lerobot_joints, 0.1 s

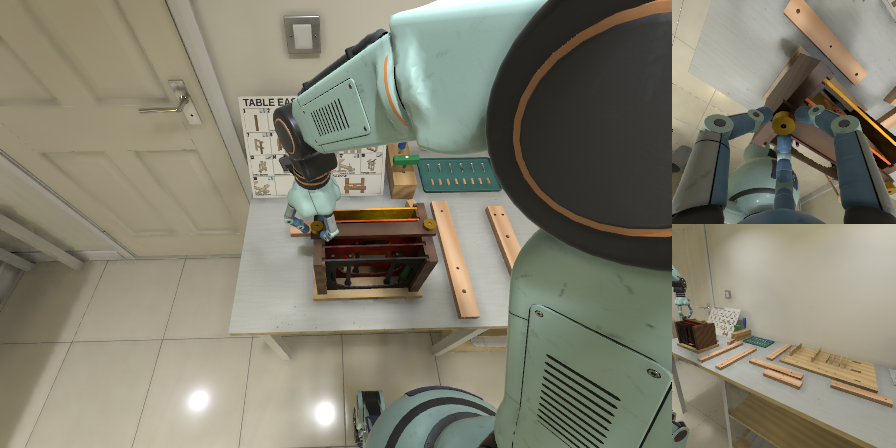R joints -36 18 108 -4 49 116, 365 268 231, -1 1 -100, 21 -98 -1, 31, tips 0 -24 146, 20 12 147, -20 12 146. Torso joints 302. Base. Camera 40 213 742, 54 3 -84, 5 -100 0
{"j1.pos": -35.9, "j2.pos": 18.2, "j3.pos": 108.0, "j4.pos": -3.8, "j5.pos": 49.2, "j6.pos": 116.1, "grip.pos": 22, "thumb_x.pos": 0.0, "thumb_y.pos": -23.6, "thumb_z.pos": 146.2, "index_x.pos": 20.1, "index_y.pos": 11.8, "index_z.pos": 146.6, "middle_x.pos": -19.8, "middle_y.pos": 11.8, "middle_z.pos": 146.5, "t1.pos": 302.5, "forward.pos": 0.0, "left.pos": 0.0, "turn_left.pos": 0.0}

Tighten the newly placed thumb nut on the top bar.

{"j1.pos": -36.0, "j2.pos": 18.3, "j3.pos": 107.9, "j4.pos": -3.9, "j5.pos": 49.4, "j6.pos": 101.3, "grip.pos": 22, "thumb_x.pos": 0.0, "thumb_y.pos": -23.7, "thumb_z.pos": 146.2, "index_x.pos": 20.3, "index_y.pos": 11.8, "index_z.pos": 146.5, "middle_x.pos": -19.9, "middle_y.pos": 11.2, "middle_z.pos": 146.3, "t1.pos": 302.5, "forward.pos": 0.0, "left.pos": -0.1, "turn_left.pos": 0.0}
